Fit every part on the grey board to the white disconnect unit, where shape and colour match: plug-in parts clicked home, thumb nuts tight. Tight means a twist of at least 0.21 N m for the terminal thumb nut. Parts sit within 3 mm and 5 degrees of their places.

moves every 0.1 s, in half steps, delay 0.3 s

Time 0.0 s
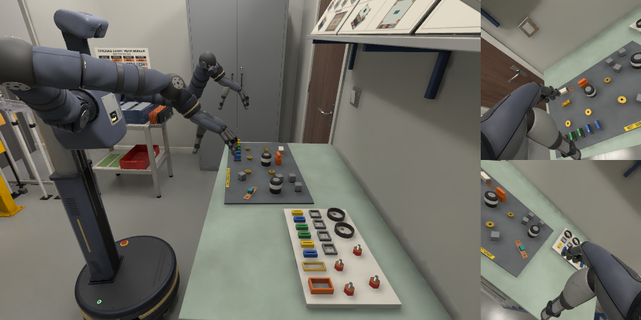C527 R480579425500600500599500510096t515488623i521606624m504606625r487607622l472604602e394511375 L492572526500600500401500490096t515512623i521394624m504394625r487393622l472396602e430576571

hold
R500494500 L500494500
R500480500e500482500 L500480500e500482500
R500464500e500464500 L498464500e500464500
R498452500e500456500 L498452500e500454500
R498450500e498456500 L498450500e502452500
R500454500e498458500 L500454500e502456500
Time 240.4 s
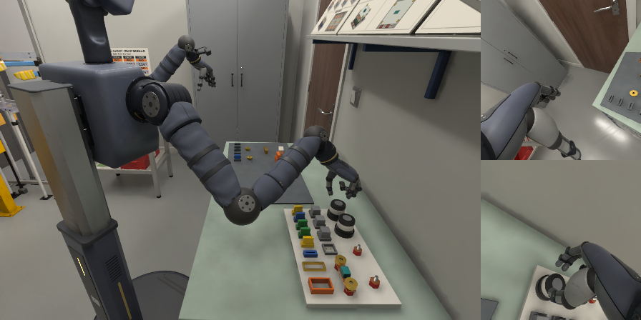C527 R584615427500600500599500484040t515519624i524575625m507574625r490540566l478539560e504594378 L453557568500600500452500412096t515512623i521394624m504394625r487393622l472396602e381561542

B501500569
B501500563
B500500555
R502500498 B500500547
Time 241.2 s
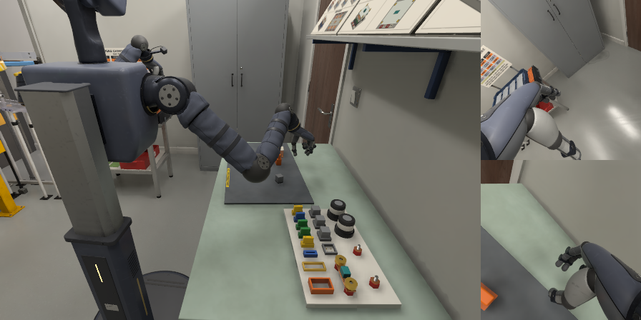C527 R567615502500600500597500525040t515519624i524575625m507574625r490540566l478539560e513594425 L391557580500600500490500400096t515512623i521394624m504394625r487393622l472396602e336561527

R502500498 L502500500 B507500500
B521500494
R501502504 B532500492
L501508516 B532500493
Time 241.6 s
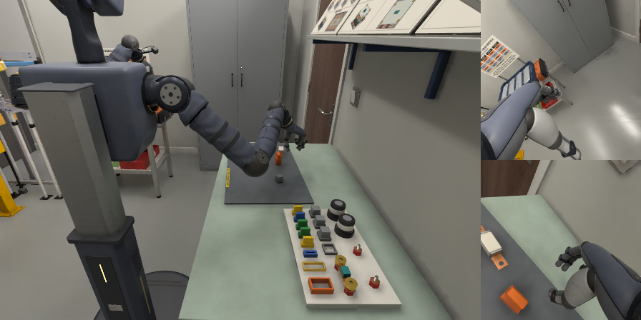C527 R562615512500600500595500531040t515519624i524575625m507574625r490540566l478539560e513594432 L382556579500600500497500400096t515512623i521394624m504394625r487393622l472396602e330561523

B521500496
hold
hold
hold
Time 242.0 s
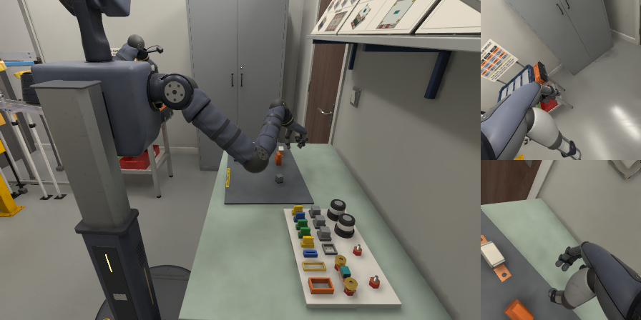C527 R565616520500600500596500529040t515519624i524575625m507574625r490540566l478539560e513594441 L386557591500600500495500400096t515512623i521394624m504394625r487393622l472396602e332561536

hold
hold
hold
hold
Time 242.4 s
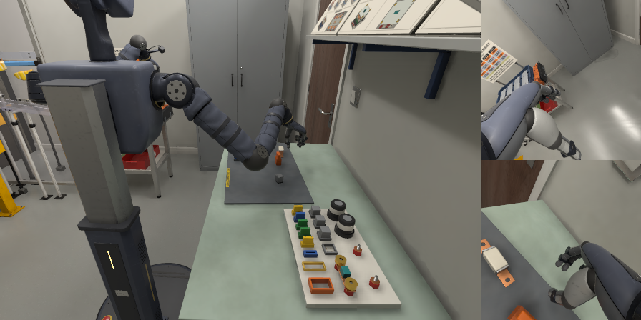C527 R565615519500600501596499529040t515519624i524575625m507574625r490540566l478539560e514594442 L386555590500600501495501400096t515512623i521394624m504394625r487393622l472396602e333561538

hold
hold
hold
R492510524500508500500
